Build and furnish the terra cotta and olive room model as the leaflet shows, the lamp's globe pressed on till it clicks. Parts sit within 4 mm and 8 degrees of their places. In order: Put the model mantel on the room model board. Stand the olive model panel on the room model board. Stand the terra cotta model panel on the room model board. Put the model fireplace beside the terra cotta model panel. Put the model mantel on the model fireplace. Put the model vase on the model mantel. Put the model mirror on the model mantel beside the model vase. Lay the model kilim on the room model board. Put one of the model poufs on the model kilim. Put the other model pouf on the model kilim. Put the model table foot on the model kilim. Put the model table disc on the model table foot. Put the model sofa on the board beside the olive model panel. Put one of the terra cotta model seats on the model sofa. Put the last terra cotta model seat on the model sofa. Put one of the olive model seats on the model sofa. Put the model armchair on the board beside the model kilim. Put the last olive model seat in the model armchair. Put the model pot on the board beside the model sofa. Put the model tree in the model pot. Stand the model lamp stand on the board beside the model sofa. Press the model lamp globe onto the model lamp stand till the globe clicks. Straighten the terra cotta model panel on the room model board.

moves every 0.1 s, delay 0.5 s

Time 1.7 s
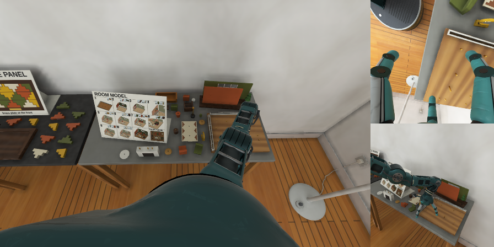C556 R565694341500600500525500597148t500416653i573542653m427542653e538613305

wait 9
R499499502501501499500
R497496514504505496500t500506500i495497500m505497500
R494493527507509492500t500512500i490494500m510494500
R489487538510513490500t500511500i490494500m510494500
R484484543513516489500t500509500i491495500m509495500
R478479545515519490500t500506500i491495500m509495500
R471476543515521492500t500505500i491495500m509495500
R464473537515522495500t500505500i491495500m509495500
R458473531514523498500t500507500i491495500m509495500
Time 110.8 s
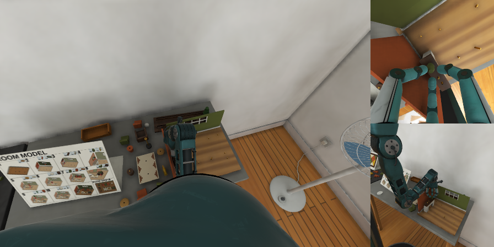C556 R491675332507600500572495430025t500479651i519511652m483510651e502647262

hold
R500498500
R500492500e500492500
R500483500e500483500
R500477500e500478501
R500474500e500478503
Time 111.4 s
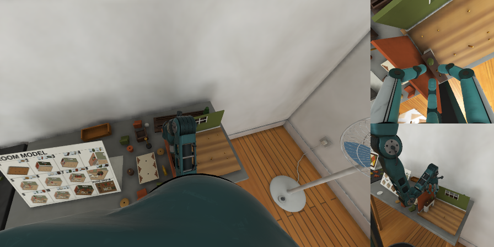C556 R491668332507600499572494430030t500477652i520512652m480512652e502647266

R500476500e500479502
R500480500e500480500
R500481500e500480499
R500485500e500480497
R500492500e500486496
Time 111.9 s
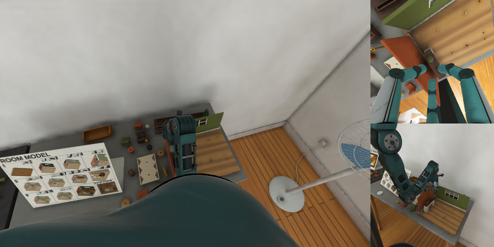C556 R491666332507600499572494430030t500477652i520512652m480512652e502645267

hold
hold
hold
hold
R494502497500493499500t500501500i499500500m501499500
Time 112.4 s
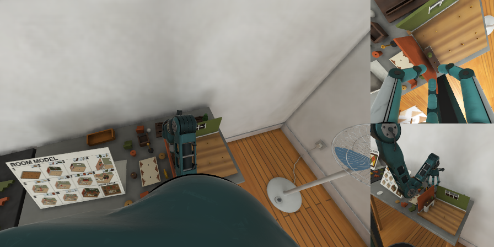C556 R491667332507600499572494430030t500477652i520512652m480512652e502646266

R488506494500486497500t500502499i498499499m502499499
R483508491500481496500t500505498i493496497m507496497
R481509490501478496500t500501500i499500500m501499500
R478511488501475496500t500503499i496498499m504498499
R476512487500473496500t500498501i503502502m497502502
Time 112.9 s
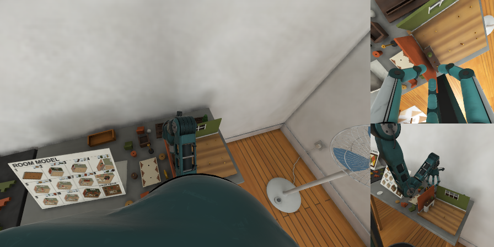C556 R490668332507600499572494431030t500477652i520512652m480512652e501647265

R476514486499472496500
R477516486499472496500
R480520487497473497500t500499501
R484523489495475497500
R489527490493477498500
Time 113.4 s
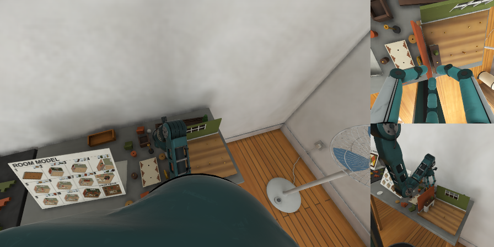C556 R480673327514599505593488466022t500480651i516509651m484509651e499647262

R492530491491480498500
R497531493489485498500
R501531495488490497500
R504528497489495498500
R505522499492498499500
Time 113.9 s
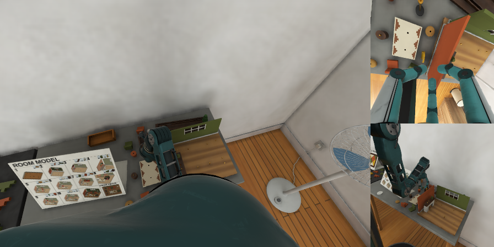C556 R470684320518598508597481516027t500478653i519511652m481511652e497648260

R504512500496499499500
R502504499
hold
hold
R502512499
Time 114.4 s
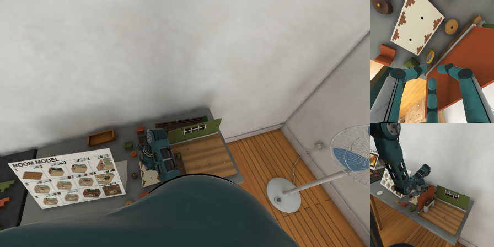C556 R469700316522597492590483540027t500478653i519511652m481511652e495646266

R505524498
R507528498501500500500
R507526498
R506523498
R505517498
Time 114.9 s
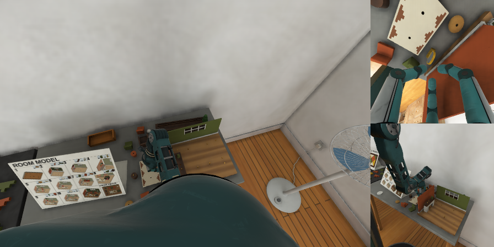C556 R470703316522597491590483541027t500478653i519511652m481511652e495646267

R502509499
R500503500
hold
hold
R500500500t500503500i498499500m502499500
